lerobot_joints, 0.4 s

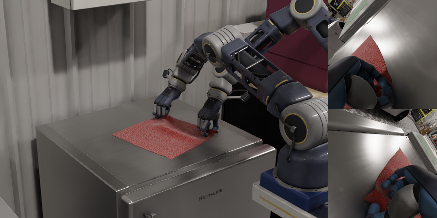R joints 16 54 43 103 10 34 -101, 623 92 -2, -1 4 -100, -28 96 4, 20, tips 13 16 90, 14 61 91, 6 37 63, -8 34 55. L joints 0 66 22 60 122 -82 -39, 821 143 -1, 9 6 -99, 25 -97 -4, 0, tips 15 -31 91, 16 -42 91, 6 -38 53, -9 -36 47. Torso joints 513. Camera -580 1171 745, 74 -55 -38, -59 -80 1
{"right_j1.pos": 15.6, "right_j2.pos": 54.0, "right_j3.pos": 43.0, "right_j4.pos": 103.1, "right_j5.pos": 10.2, "right_j6.pos": 34.3, "right_j7.pos": -101.3, "right_grip.pos": 25, "right_thumb_x.pos": 13.5, "right_thumb_y.pos": 15.8, "right_thumb_z.pos": 90.3, "right_index_x.pos": 14.1, "right_index_y.pos": 60.5, "right_index_z.pos": 91.4, "right_middle_x.pos": 5.6, "right_middle_y.pos": 37.0, "right_middle_z.pos": 62.5, "right_ring_x.pos": -8.3, "right_ring_y.pos": 33.8, "right_ring_z.pos": 55.5, "left_j1.pos": 0.1, "left_j2.pos": 65.8, "left_j3.pos": 22.1, "left_j4.pos": 59.6, "left_j5.pos": 122.1, "left_j6.pos": -82.2, "left_j7.pos": -39.0, "left_grip.pos": 0, "left_thumb_x.pos": 14.7, "left_thumb_y.pos": -30.5, "left_thumb_z.pos": 90.9, "left_index_x.pos": 16.4, "left_index_y.pos": -41.6, "left_index_z.pos": 91.3, "left_middle_x.pos": 5.6, "left_middle_y.pos": -38.0, "left_middle_z.pos": 52.6, "left_ring_x.pos": -8.7, "left_ring_y.pos": -35.9, "left_ring_z.pos": 47.4, "t1.pos": 512.8}

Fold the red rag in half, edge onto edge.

{"right_j1.pos": 15.8, "right_j2.pos": 54.4, "right_j3.pos": 43.0, "right_j4.pos": 103.2, "right_j5.pos": 10.2, "right_j6.pos": 34.1, "right_j7.pos": -101.5, "right_grip.pos": 16, "right_thumb_x.pos": 14.3, "right_thumb_y.pos": 20.1, "right_thumb_z.pos": 90.6, "right_index_x.pos": 15.2, "right_index_y.pos": 53.0, "right_index_z.pos": 91.6, "right_middle_x.pos": 5.6, "right_middle_y.pos": 36.6, "right_middle_z.pos": 61.8, "right_ring_x.pos": -8.3, "right_ring_y.pos": 33.8, "right_ring_z.pos": 55.4, "left_j1.pos": 0.1, "left_j2.pos": 65.8, "left_j3.pos": 22.0, "left_j4.pos": 59.6, "left_j5.pos": 122.1, "left_j6.pos": -82.2, "left_j7.pos": -39.0, "left_grip.pos": 0, "left_thumb_x.pos": 17.7, "left_thumb_y.pos": -50.9, "left_thumb_z.pos": 76.6, "left_index_x.pos": 20.2, "left_index_y.pos": -23.8, "left_index_z.pos": 76.2, "left_middle_x.pos": 5.7, "left_middle_y.pos": -38.0, "left_middle_z.pos": 52.5, "left_ring_x.pos": -8.7, "left_ring_y.pos": -35.9, "left_ring_z.pos": 47.3, "t1.pos": 512.6}
